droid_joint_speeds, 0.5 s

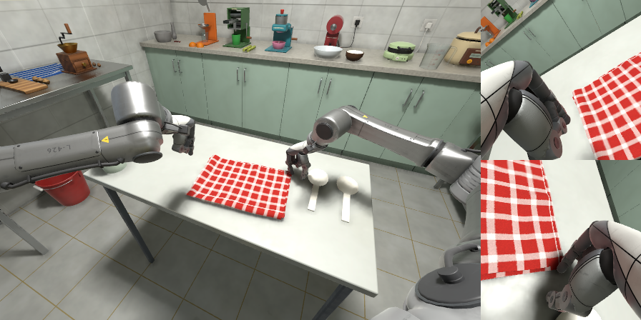R joints 29 76 -27 95 -104 67 -172, 570 -424 21, -21 -4 -98, 96 20 -21, 18, tips 15 27 134, 16 75 135, 7 47 80, -11 43 71. L joints 82 38 -70 113 52 -68 62, 638 -70 172, 7 -5 -100, -81 57 -9, 0, tips 22 -48 87, 19 -52 135, 7 -47 80, -10 -43 71. Torso joints 585. Head -21 39. Camera 135 -34 534, 72 -28 -63, -36 -93 0

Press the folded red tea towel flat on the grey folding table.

[0.04, -0.04, -0.02, -0.02, -0.02, 0.02, 0.02, 0.82, 0.000, 0.000, 0.000, 0.000, 0.000, 0.000, 0.000, 0.000, 0.000, 0.000, 0.000, 0.000, 0.00, 0.00, 0.00, 0.00, 0.00, 0.00, 0.00, 1.00, 0.000, 0.000, 0.000, 0.000, 0.000, 0.000, 0.000, 0.000, 0.000, 0.000, 0.000, 0.000, 0.000, 0.00, 0.00]
